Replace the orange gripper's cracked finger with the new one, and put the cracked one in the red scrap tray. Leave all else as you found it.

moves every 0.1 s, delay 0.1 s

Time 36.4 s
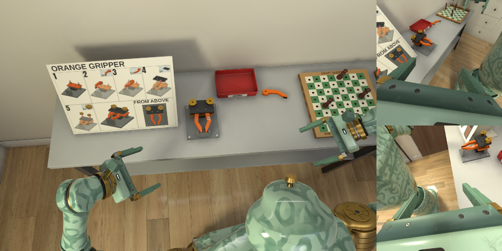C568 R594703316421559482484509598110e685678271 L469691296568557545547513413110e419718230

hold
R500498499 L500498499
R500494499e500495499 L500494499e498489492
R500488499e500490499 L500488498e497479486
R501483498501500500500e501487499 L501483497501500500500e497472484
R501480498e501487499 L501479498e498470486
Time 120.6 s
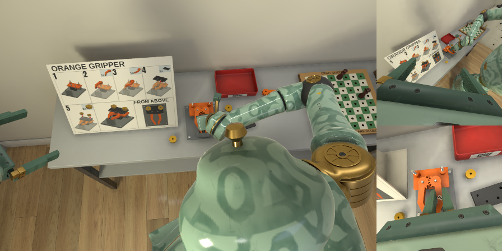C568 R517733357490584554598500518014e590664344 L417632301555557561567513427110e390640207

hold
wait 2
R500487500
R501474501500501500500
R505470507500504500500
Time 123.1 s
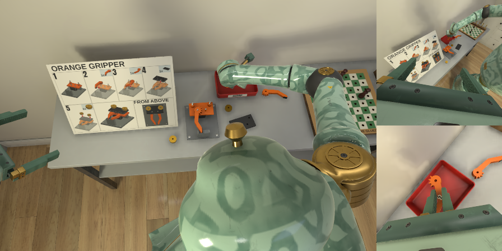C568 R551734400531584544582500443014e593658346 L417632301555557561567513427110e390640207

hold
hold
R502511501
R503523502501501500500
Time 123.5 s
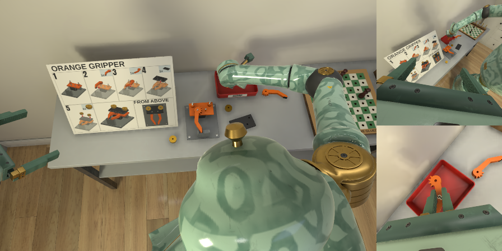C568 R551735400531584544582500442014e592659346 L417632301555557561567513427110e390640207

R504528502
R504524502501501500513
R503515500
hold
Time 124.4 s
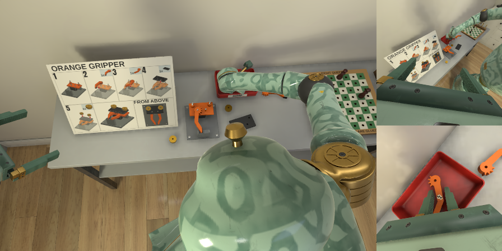C568 R552745401532584545581500441027e590663345 L417632301555557561567513427110e390640207

R506471499503514510500
R509477498505523516500
R512487498506531521500
R513496497506536524505
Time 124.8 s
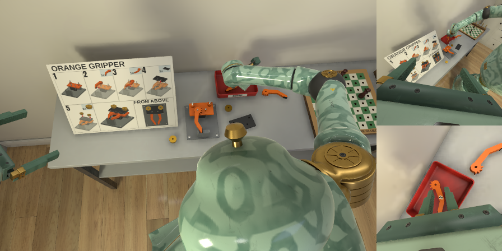C568 R555734400528586542563517424027e599658344 L417632301555557561567513427110e390640207

R514500497505539524500e520495494
R515501496504540524500e519494494
R514500496503540523500
R515500496502541523500
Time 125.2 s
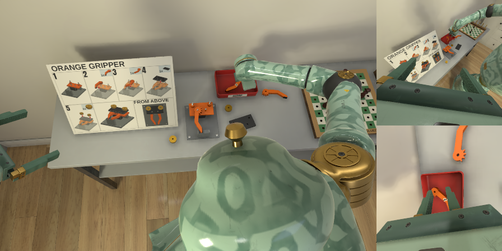C568 R561734399519591536504536407032e607657341 L417632301555557561567513427110e390640207

R514500496501541522500
R514501496500542521500
R514500497499542520500
R515500497498542519500
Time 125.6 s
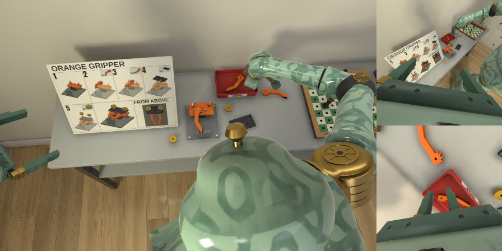C568 R566735397509595529441528424032e614655338 L417632301555557561567513427110e390640207

R515500496497543519500
R514500496496543518500
R514500496494543517500
R514500497493543516500
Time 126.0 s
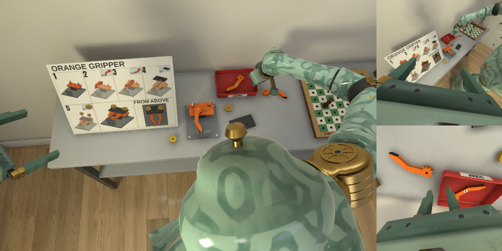C568 R572735396499597523404505474032e620653334 L418632301555557561567513427110e390640207

R514500496492543516500
R514500496491543515500
R514500496490543514500
R514499497489543513500
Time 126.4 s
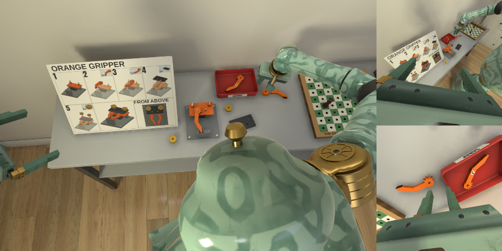C568 R578735395488598515408483536032e623651332 L418632301555557561567513427110e390640207

R514499496488543512500
R515499497487543511500
R515500496485543511500
R514500496485542510500e503495500
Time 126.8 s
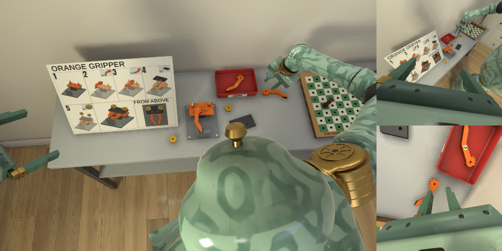C568 R584735393478597508451482585032e626650330 L418632301555557561567513427110e390640207

R513503497485537508500
R510504498487531506500
R506505498491521504500
R504503499495511502500
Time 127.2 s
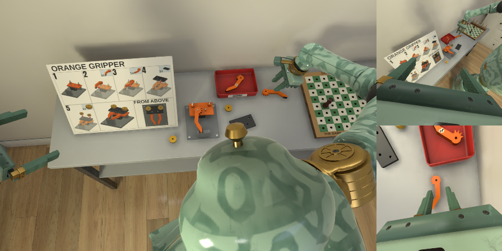C568 R589736392470595502500498600032e626649330 L418632301555557561567513427110e390640207

R502501499
hold
hold
R500503499
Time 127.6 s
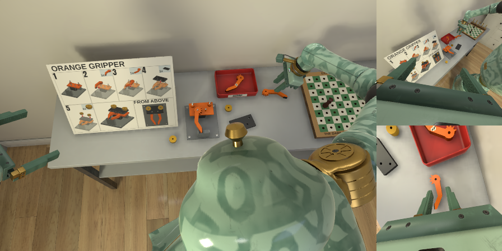C568 R589737392469595501506500600032e626650330 L418632301555557561567513427110e390640207

R500509499500501500500
R499517498
R499522498501501500500
R499520498501501500500
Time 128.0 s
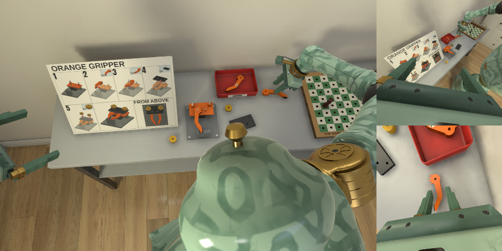C568 R589742391469595502507500600032e624653331 L418632301555557561567513427110e390640207

R500513498
R500505499
hold
hold
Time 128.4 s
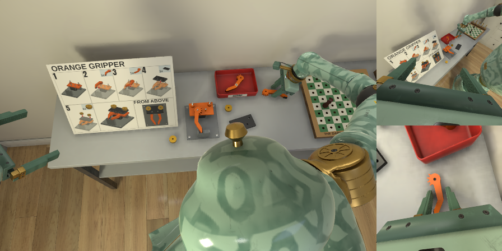C568 R589746391469595503508500600032e623655331 L418632301555557561567513427110e390640207

R500500500500500500475
hold
hold
hold
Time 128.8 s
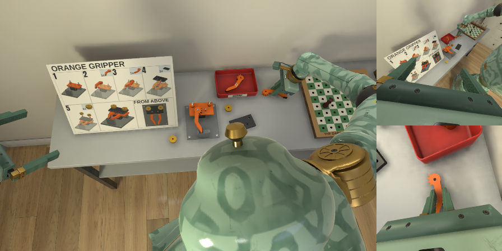C568 R589746391469595503508500600014e623655331 L418632301555557561567513427110e390640207

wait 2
R499495499501498500500
R497488498502494499500
R493472495506485499500
R488459493509476498500
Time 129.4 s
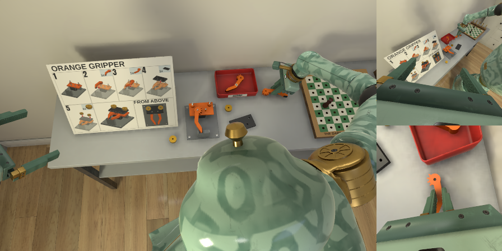C568 R588741390470595503498496600014e625652330 L418632301555557561567513427110e390640207

R483452490512467497500
R479455489514461496500
R478469488514458496500
R477483489514457496500
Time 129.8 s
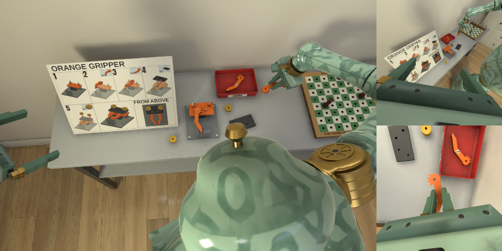C568 R580724386473596507448479583014e631642327 L417632301555557561567513427110e390640207

R477494489514457495500
R478498489514457494500
R478499488514457494500
R477499489513457494500
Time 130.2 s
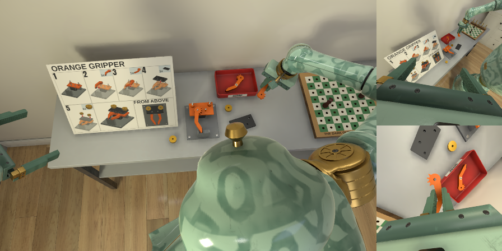C568 R570723382476597510409474531014e631643328 L418632301555557561567513427110e390640207

R477500489513458493500
R478500489512458493500
R478500489512457493500
R478499489512457492500e492505507
